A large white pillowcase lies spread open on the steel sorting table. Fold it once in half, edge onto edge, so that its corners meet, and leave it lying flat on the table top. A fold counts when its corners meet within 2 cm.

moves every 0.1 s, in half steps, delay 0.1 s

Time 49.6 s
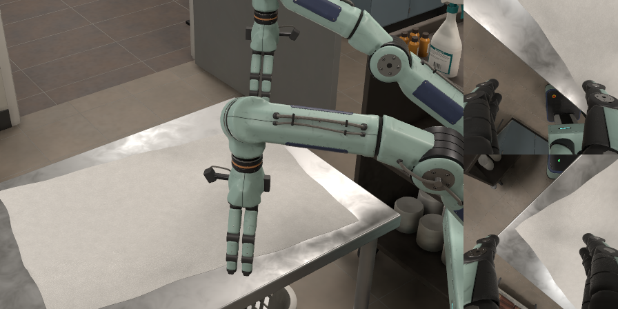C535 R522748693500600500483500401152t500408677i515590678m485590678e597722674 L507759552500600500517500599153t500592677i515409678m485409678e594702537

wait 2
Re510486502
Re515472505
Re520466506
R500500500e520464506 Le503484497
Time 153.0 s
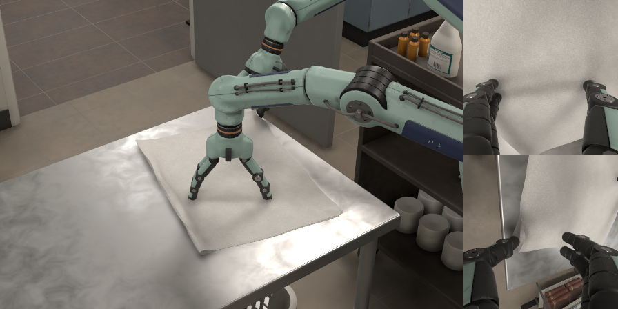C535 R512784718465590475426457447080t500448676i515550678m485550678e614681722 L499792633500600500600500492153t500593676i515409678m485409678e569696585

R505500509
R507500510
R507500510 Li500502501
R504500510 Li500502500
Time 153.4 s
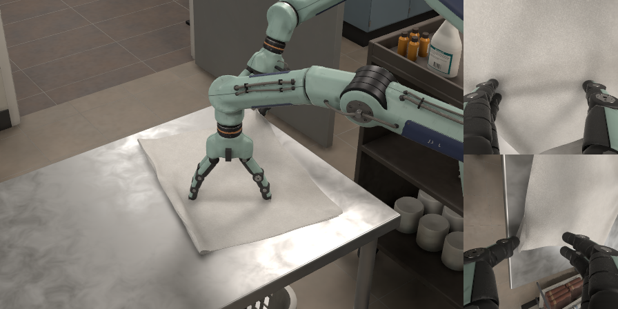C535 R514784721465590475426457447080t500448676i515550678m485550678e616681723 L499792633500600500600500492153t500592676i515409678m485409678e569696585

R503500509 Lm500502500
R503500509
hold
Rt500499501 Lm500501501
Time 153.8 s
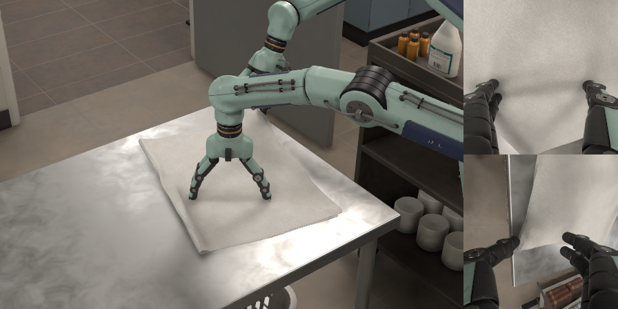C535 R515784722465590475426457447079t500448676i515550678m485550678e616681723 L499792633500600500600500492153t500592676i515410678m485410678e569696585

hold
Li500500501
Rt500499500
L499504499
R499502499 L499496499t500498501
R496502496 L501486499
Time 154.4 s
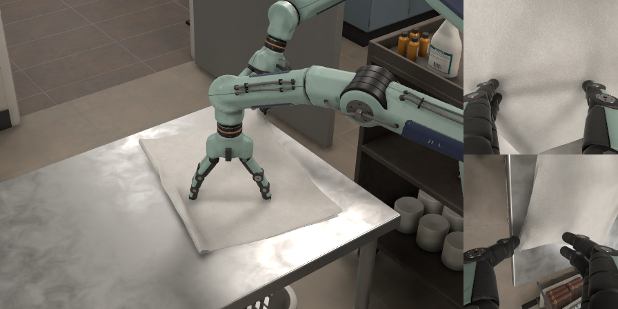C535 R515784722465590475426457448079t500448677i515550678m485550678e616681723 L499792633500600500600500492153t500592676i515410679m485410678e569696585

R495500494 L504472499t500499501m500499500
R495498491 L513464499500496500500t500501500
R496500493 L531468496500492500500t500502499i500499499
R497500494 L543476493500490500500
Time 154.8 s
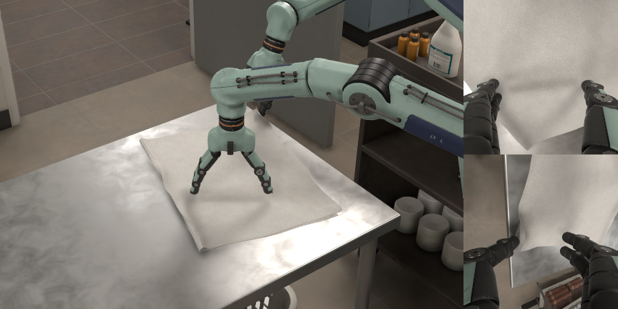C535 R513784721466590475426457447080t500448677i515550678m485550678e615681723 L501786633500600500600500494153t500591677i515410679m485409678e570692585

L533486494
hold
hold
hold
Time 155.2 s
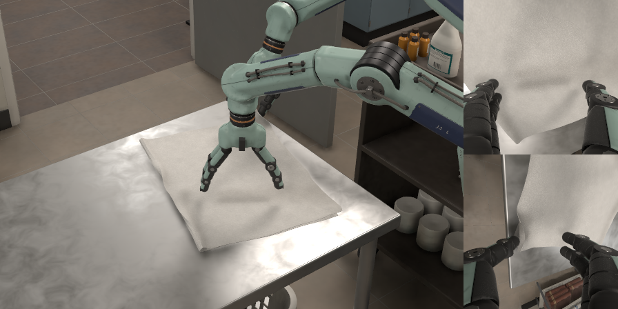C535 R513784720466590475426457447080t500448677i515550678m485550678e615681722 L506784632499600500600501498153t500592676i515409678m485409678e573682582

hold
L520496498500496500500t500498500i500502500m500502499
L541492495500490500500t500494500i500506500m500506499
L565488491500486500500t500491500i500509500m500508499
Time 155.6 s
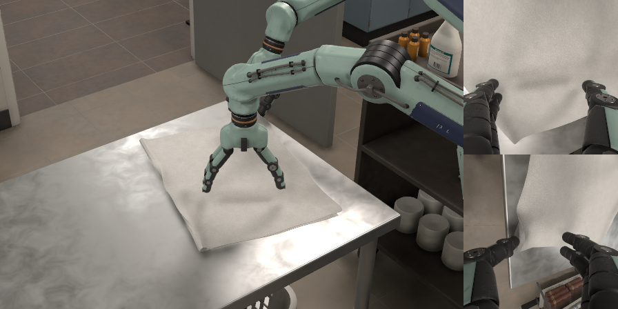C535 R513785720466590475426457447080t500448677i515550678m485550678e615681723 L510783631500600500600500501153t500589677i515412678m485412678e575677582

R501498499 L584486488500482500500t500490500i500510500m500509500e532428479
R501500499 L590486485499480499500t500490500i500510500m500510500e538428479
R500500497 L590486485500480497500t500491500i500510500m500511500
L587490488500480497500t500493500i500511500m500511500
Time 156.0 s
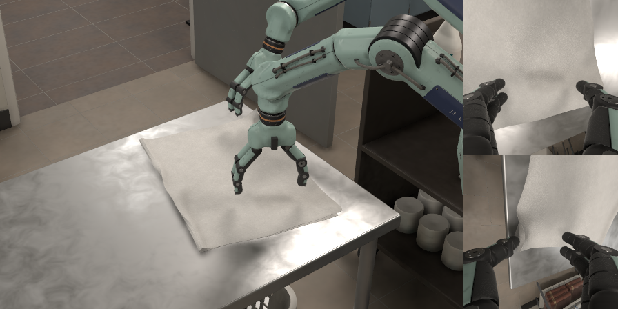C535 R513784720466590475426457447080t500448677i515550678m485550678e615681722 L528781629499600500599500515129t500577677i515425678m485425678e582662577

L587498491499480499500t500494500i500511500m500511500
L583504489499480499500t500494500i500511500m500511500
L583504489500480497500t500494500i500511500m500511500
L581504488499482499500t500493500i500512500m500511500
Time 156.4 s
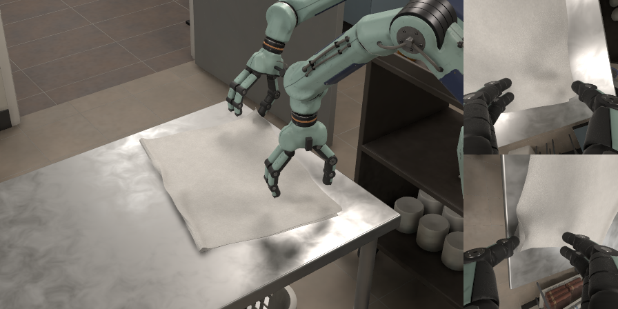C535 R513784720466590475426457447080t500448677i515550678m485550678e615681722 L546781626500600500596500530109t500569677i515438678m485438678e591652577

L578504487500484500500t500492500i500512500m500512500
L564504490500486500500t500491500i500512500m500512500
L546502490499488499500t500491500i500511500m500512500
L524502494t500491500i500512500m500512500
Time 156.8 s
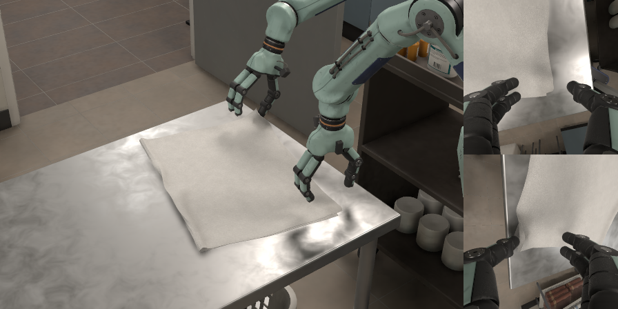C535 R513784720466590475426457447080t500448677i515550678m485550678e615681722 L560782624500600500592500540085t500559677i515452678m485452678e598646578

Lt500491500i500512500m500512500
Lt500491500i500505500m500505500
L500500500t500491500i500505500m500505500
Lt500490500i500503500m500503500
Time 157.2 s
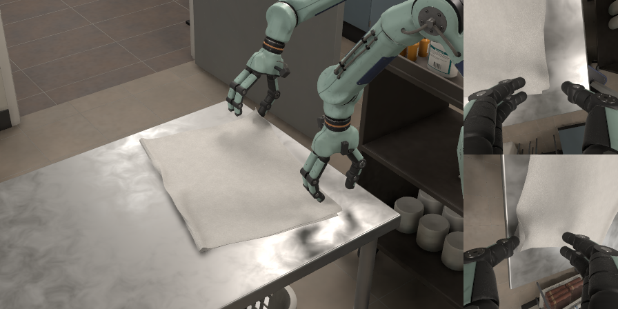C535 R513784720466590475426457447080t500448677i515550678m485550678e615681722 L561782624500600500592500540065t500548677i515462678m485461678e598646578

Lt500489500
Lt500497499i500504499m500503499
Lt500490498i500509498m500509498
L500504500t500498500i500501500m500501500
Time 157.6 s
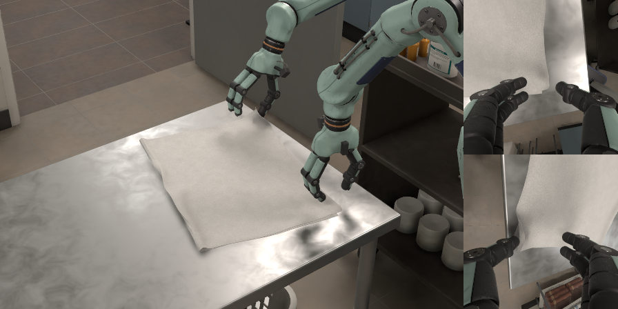C535 R513784720466590475426457447080t500448677i515550678m485550678e615681722 L561782624500600500592500540051t500540676i515467677m485466677e598646578

L499512501t500495500i500501500m500502500
L497520503t500501501i500495501m500496501
L497528506
L498530504
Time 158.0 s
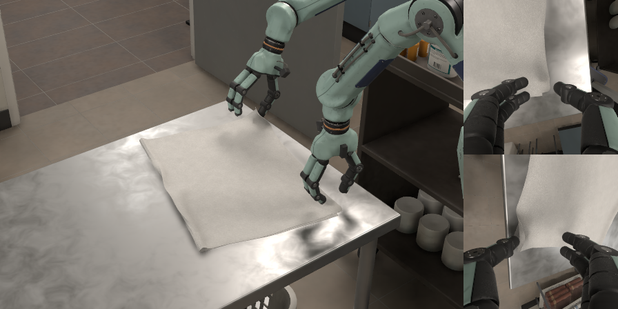C535 R513784720466590475426457447080t500448677i515550678m485550678e615681722 L560786624500600500592500540048t500537677i515466678m485466678e597649580

L500528503i500499500
L500522500
L500518500
L499514499
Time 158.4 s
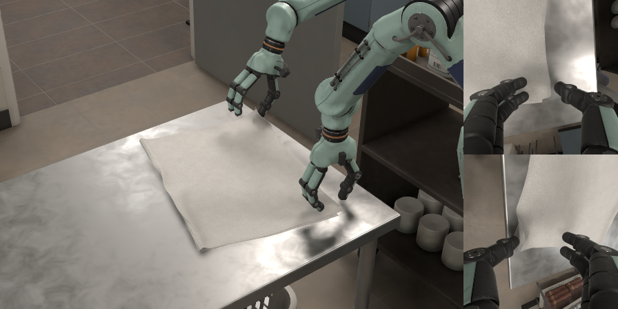C535 R513784720466590475426457447080t500448677i515550678m485550678e615681722 L560791625500600500592500540050t500537677i515465678m485465678e595651582

L499510499
L500506500
hold
L504506502i500499501
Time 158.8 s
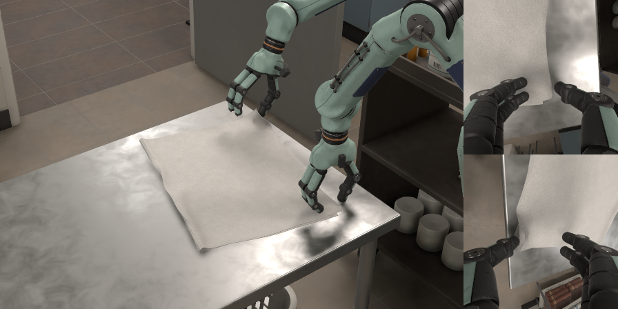C535 R513784720465590475426457447080t500448677i515550678m485550678e615681722 L560792625500600500592500540049t500537677i515465677m485466677e595652583

L511506506501498499500m500498501
L521506511501496499500i500499501
L529508514500494497500i500499501
L536508516500494497500
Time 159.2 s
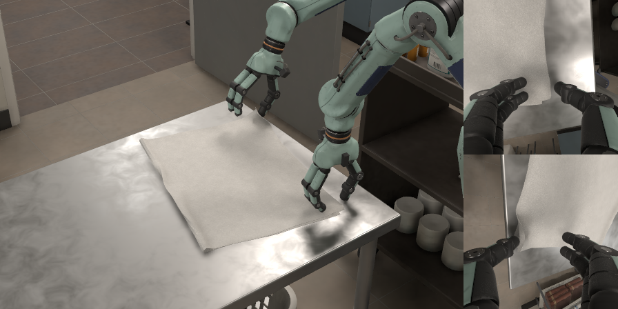C535 R513784720466590475426457447080t500448677i515550678m485550678e615681722 L563792627500600500590500543051t500537677i515464678m485464678e597651585

R500500497 L540508517500492497500
L545508519500492497500
R497500497 L547506522500492497500
L547506522500492497500
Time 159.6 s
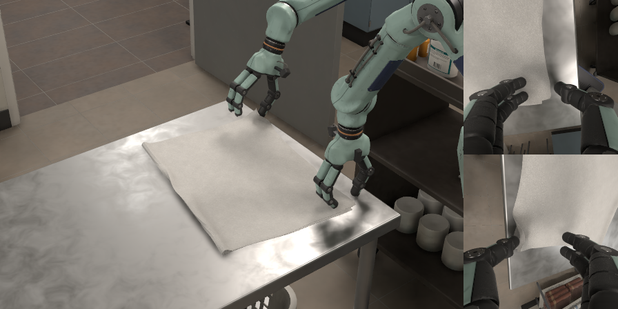C535 R513784720465590475426457447080t500448677i515550678m485550678e615681722 L570791630499600500588501547051t500537677i515463678m485464678e601650588

R497500497 L546506520500492497500i500501501m500501501
L543506520500492497500
R497500500 L542506521500492497500i500502500
R497500500 L540506523500492497500m500501500
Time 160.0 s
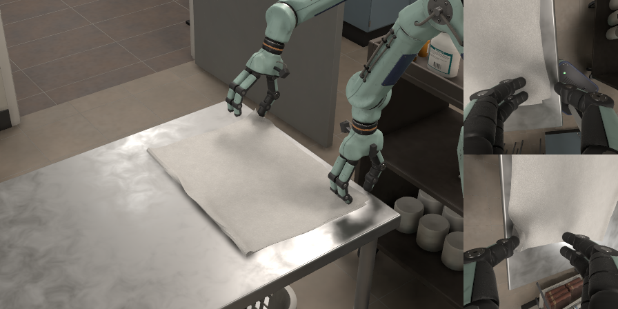C535 R513784719466590475426457447080t500448677i515550678m485550678e614681722 L580791636499600499585501553051t500537677i515463679m485464679e609649594

R497500500 L539504518502492496500i500503500
L535504514503494497500
R499498499 L525504509501496499500i500502500
R499500499 L518506508500496497500
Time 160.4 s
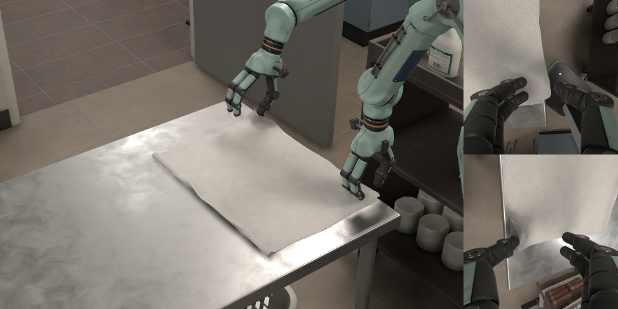C535 R512784719466590475426457447080t500448677i515550678m485550678e614682722 L586791639499600500583501556050t500537677i515465678m485465678e612648596

hold
hold
hold
hold
Le483504491
